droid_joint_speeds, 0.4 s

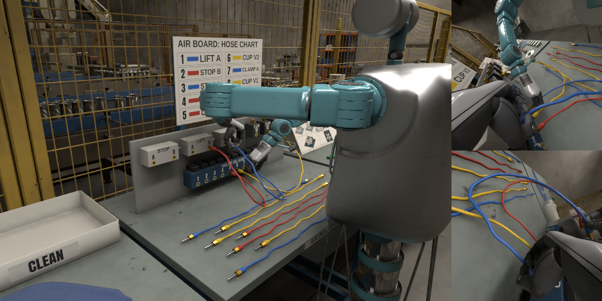R joints 86 21 -113 79 91 -21 -40, 539 -17 50, 37 -1 -93, 1 100 0, 0, tips 18 36 107, 19 54 109, 6 43 74. L joints 94 29 -99 71 124 -58 -60, 536 93 178, 2 0 -100, 1 100 0, 0, tips 18 -36 107, 19 -53 109, 7 -43 74. Torso joints 379. Base. Camera -265 934 541, 68 -67 -30, -70 -71 0

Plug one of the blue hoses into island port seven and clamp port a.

[0.00, -0.03, -0.01, -0.08, 0.15, 0.00, -0.14, 1.00, 0.006, 0.033, -0.020, 0.007, -0.032, -0.023, 0.000, 0.000, -0.007, -0.01, -0.03, 0.01, -0.08, 0.01, -0.03, -0.04, 1.00, 0.007, -0.044, -0.033, 0.010, 0.038, -0.034, 0.000, 0.001, -0.006, 0.000, 0.000, 0.000, 0.000]
